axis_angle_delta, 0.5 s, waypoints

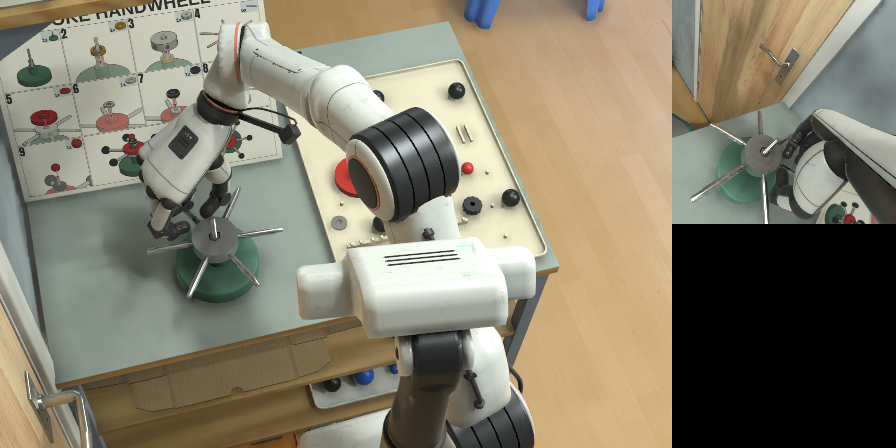R 538 245 976, -3 -2 -100, -39 92 0, 8, tips 24 45 155, 25 88 156, 9 62 103, -14 57 92, -30 56 81. Base. Camera -352 344 2333, 51 -19 -84, -30 -95 3

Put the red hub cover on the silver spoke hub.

position: 0.2 0.0 0.7; gripper: 0.8; thumb: 0.0 0.0 0.0; index: 0.0 -0.1 0.0; middle: 0.0 0.0 0.2; ring: 0.0 -0.1 0.1; little: 0.0 0.0 0.3
base: 0.0 0.0 0.0
